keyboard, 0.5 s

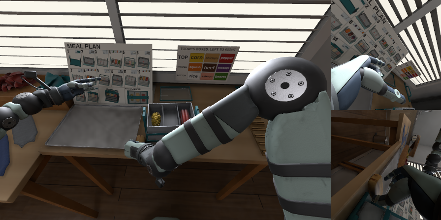R -103 482 270, 4 70 72, -100 1 4, 30, tips 12 10 104, 13 69 105, 5 37 63, -8 34 56. L -262 295 430, 98 -13 13, 8 -36 -93, 61, tips 13 11 103, 13 -89 104, 5 -37 62, -8 -34 55. Base. Head 3 46. Camera 513, 0 72 70, 100 0 0

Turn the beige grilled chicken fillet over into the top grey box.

R> d1 f9 w9 x8 thumb 0 5 0 index 0 -6 0
